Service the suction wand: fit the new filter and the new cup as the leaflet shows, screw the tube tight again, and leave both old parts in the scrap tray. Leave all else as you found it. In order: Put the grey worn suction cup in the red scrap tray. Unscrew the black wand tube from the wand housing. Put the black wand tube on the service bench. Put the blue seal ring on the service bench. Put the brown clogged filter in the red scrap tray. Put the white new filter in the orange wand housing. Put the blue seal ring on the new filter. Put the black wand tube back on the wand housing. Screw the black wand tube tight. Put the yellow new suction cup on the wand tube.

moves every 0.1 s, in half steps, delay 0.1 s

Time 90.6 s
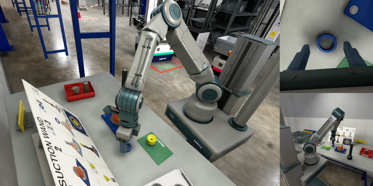C536 R499633347500600500528500596066e525522412

R500524502
R500526500
R500520498
R500512500
hold
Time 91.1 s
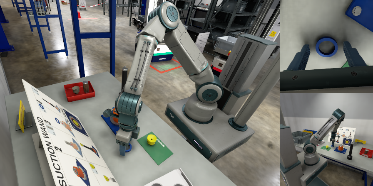C536 R499638347500600500528500596066e523524411

hold
R500500500500500500474
hold
hold
hold
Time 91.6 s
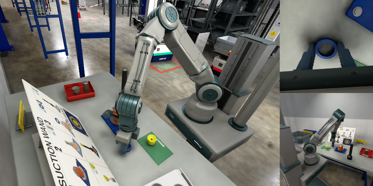C536 R498638347500600500528500596041e522524411

hold
hold
R500488500
R500472502
R498442508
R495416518e545466535
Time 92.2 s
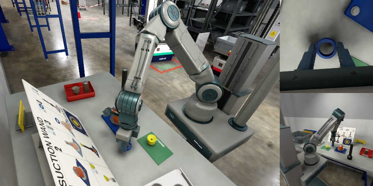C536 R499635348500600500528500596041e524523412

R487404538e556462548
R480410561500500500500e560466556
R475428583
R471446597
R467468605
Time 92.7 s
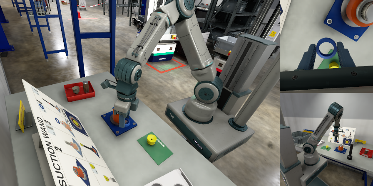C536 R494613362500600500528500596041e538514424

R467484603
R475500587
R482510563
R491510532
hold
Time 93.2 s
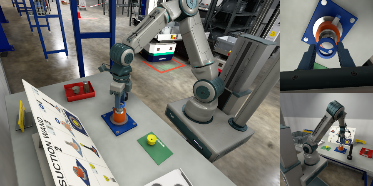C536 R487611384500600500528500596040e546513436

hold
hold
hold
R500510500
R498518500
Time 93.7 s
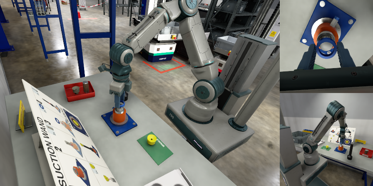C536 R487611384500600500528500596040e546514437

R498524500
R500522500
R502522500
R500522500
R500514498
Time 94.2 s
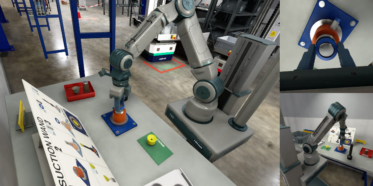C536 R487617384500600500528500596041e543515437

hold
R500500500
hold
R500500500500500500497
hold
R500500500500500500523
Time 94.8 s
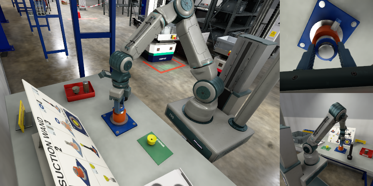C536 R487618384500600500528500596043e542516437

hold
hold
hold
hold
hold
hold
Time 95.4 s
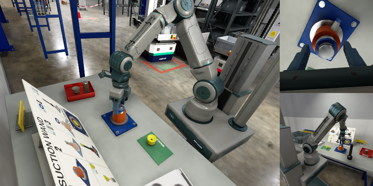C536 R487618384500600500528500596066e542516437

hold
R500476500
R500452502e524486505
R504428508e540478507
R510418516500502500500
R521412529500504500500
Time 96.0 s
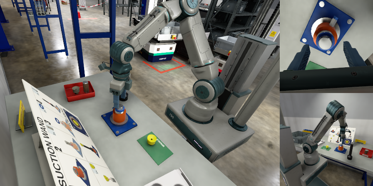C536 R488607385500600500529500596066e547513437

R531414543500506500500
R536422557500506500500
R536430569500508500500e585482519
R528438579500508500500
R519448589500508498500
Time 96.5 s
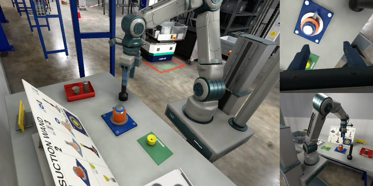C536 R496586399499600500534500594066e569505439

R501460596500508498500
R485470599500508498500
R469488595500508498500
R461504583502506500500
R464522559502504500500
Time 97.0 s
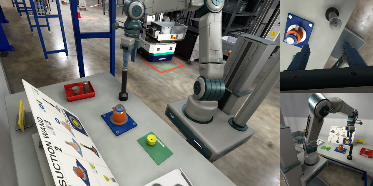C536 R493578423500600499541501591066e577508449

R477530537
R488522516500502500500
hold
hold
hold
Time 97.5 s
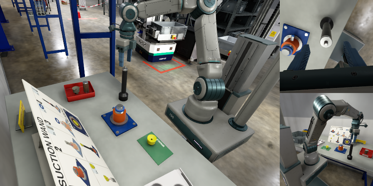C536 R488583430500600500542500591066e572512453

R500520500
R500542498
R500558498
R498560498
R500552500
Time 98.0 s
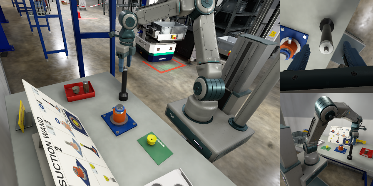C536 R488592430500600500542500591066e571513455

R500538500
R500520500
R500510500
hold
hold
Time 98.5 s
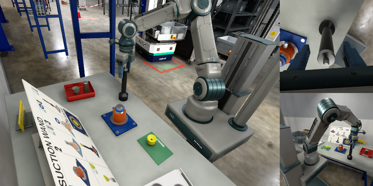C536 R488599430500600500542500591066e568515456

R500500500500500500460
R500500500500500500460
R500500500500500500460
R500500500500500500472
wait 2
R500488500
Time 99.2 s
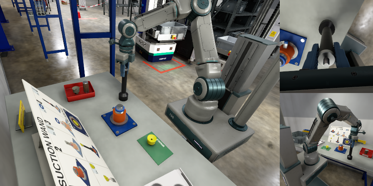C536 R488599430500600500542500591028e568515456

R500474498500498500500
R500456492500488500500
R500444486500476500500
R499436472500468502500
R501438456500466502500
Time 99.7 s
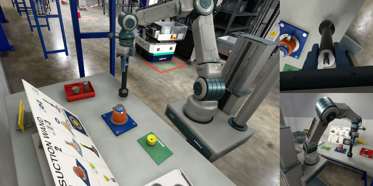C536 R488589428500600500531500595028e570514455

R500444444500464500500
R498450438500462500500
R498456432500462500500
R500462430500460500500
R498468426500460500500
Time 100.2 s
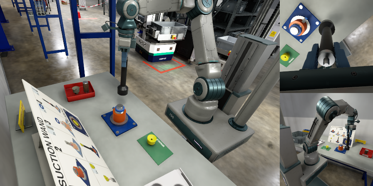C536 R488576412500600500498500600028e567513452

R498472426500460500500
R498476424500462500500
R500482424500462500500
R498490428500464500500
R498498438498464500500e448524500
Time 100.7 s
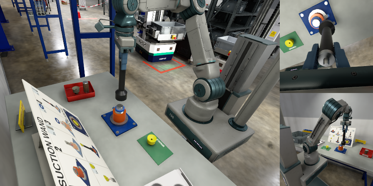C536 R488570392500600500462500593028e558513448

R501508456498466500500e450534512
R499514474498472500500e456534515
R502510486500484500500e474522511
hold
hold
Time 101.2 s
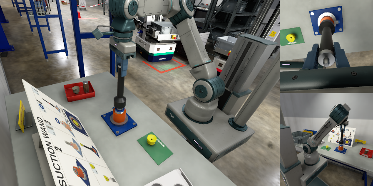C536 R488572383500600500442500581028e547520449

R500498500500500500500
R500500500
R500510502
R502518502
R502522502
R500520500
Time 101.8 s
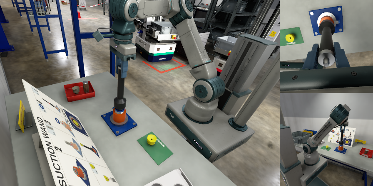C536 R488574384500600500442500581028e546520450

R500518500
R498516498
R498518498
R500516500
R500510500
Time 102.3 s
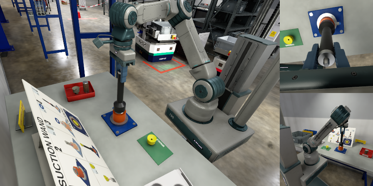C536 R487579383500600500442500581028e545522450

hold
hold
R502504502500534500500
R502504502500570500500
R502504502500596500500
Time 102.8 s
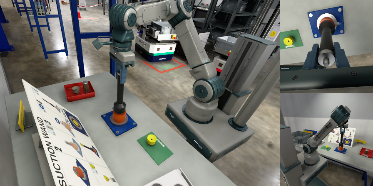C536 R487580383500600500449500586028e546520449

R502504502500608498500
R502504500500614498500
R502504500500616498500
R502504500500616498500
R502504500500616498500
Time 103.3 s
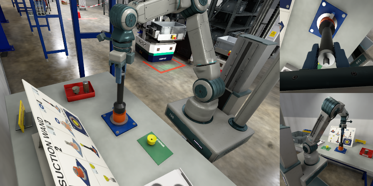C536 R487580384500600500541500591028e556508437

R502504500500616498500
R502504498500616498500
R502504498502614498500
R500504498502614498500e515486456
R500504498502616498500
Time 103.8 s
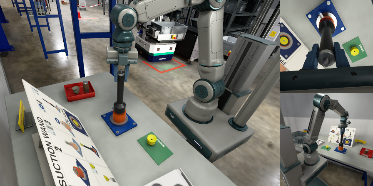C536 R488580384500600500599500510028e565501421

R500504498500616498500
R500504498500616498500
R498504500500616498500e500498486
R498504500500616498500
R498504500500616496500
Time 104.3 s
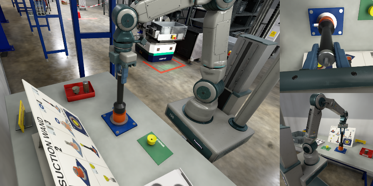C536 R488580384499600500559501419028e568499412

R498504500498616496500
R498504500498616498500
R498504500500616500500
R498504500500616498500
R498504500498616498500e498500500
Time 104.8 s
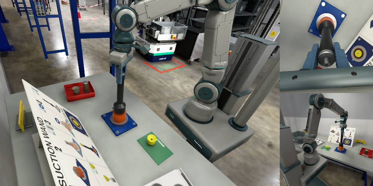C536 R488580383500600501460500409028e568498408

R498504502500616500500
R498504502500616500500
R498504502500616500500
R498504502500616500500
R498504502500616498500
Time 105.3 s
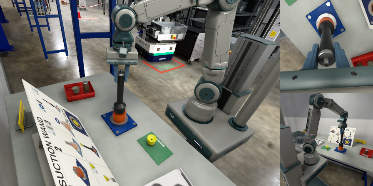C536 R488580383500600500401500489028e568498407

R500502504500616498500
R500502504500614500500
R500502502500604498500e498502502
R500502502500586498500
R502502502500552500500
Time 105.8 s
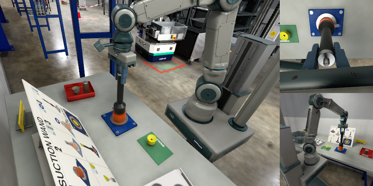C536 R487580383500600500438500579028e569498405

hold
R502502502498504500500
hold
hold
R502504502500500498516
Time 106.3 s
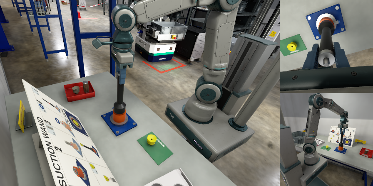C536 R487580383499600500458500591028e569498405

hold
hold
hold
R500498500498496502500
R500498500498468500500
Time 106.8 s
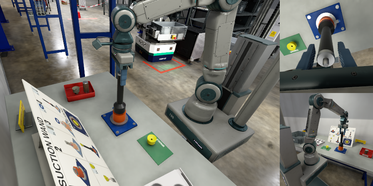C536 R488581384500600500457500590044e569498405

R500500500500434500500
R498500500500406500500
R500500500500392502500
R500500500500388502500
R500500500500386500500e496500512
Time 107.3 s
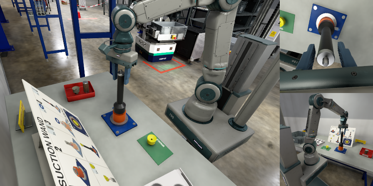C536 R488580384500600500408500539044e569498406

R500500500500386500500
R500498502500386500500
R500498498500386500500
R500498498500386500500
R500500502500386500500
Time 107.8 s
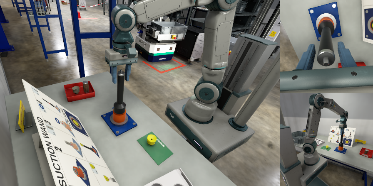C536 R487580383500600500420500440044e568498408

R502500500500386500500e498502514
R500500500500386500500
R498500502500386500500
R500498500500386500500
R500498498498386500500
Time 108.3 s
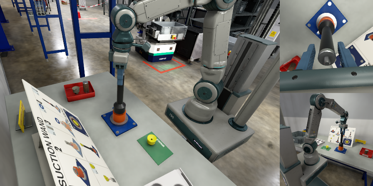C536 R487580383500600500511500401044e567498410

R500498500498386502500e497502520
R500500502500386502500
R500500502500386502500
R500500498500386500500
R500500500500386500500e489508532
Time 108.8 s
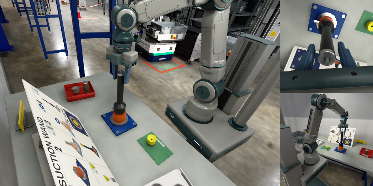C536 R487580384500600500592500460044e566499415

R500500500500386502500
R500498500500386502500e485514544
R502498498500386500500
R500500500500386500500
R500500500500386502500
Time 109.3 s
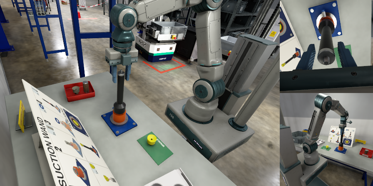C536 R488580383500600500581500559044e562502425

R500500500500386502500
R500500500500386500500e460544567
R498500500500386500500
R500500500500388500500
R502500498500400500500
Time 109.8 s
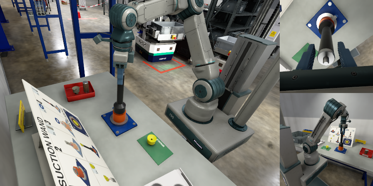C536 R487580384500600500489500599044e553512441

R500502498498416500500
R500502500498446500500e475532529
R500500502500476500500e483522519
hold
R500500498500498500500
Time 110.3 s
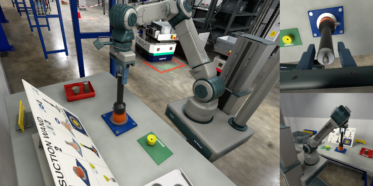C536 R488580384500600500440500580044e545522450

hold
R500500500500500500460
R500500500500502500460
R500500500500502500471
R500500500500500500500
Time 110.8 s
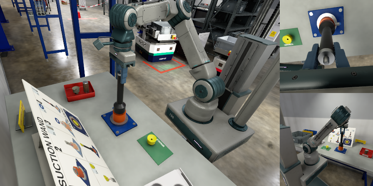C536 R488580383500600500440500580028e545522451

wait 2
R500500500500534500500
R500500500500570500500
R500500500500596500500
R500500500500608498500
R500500500500612498500
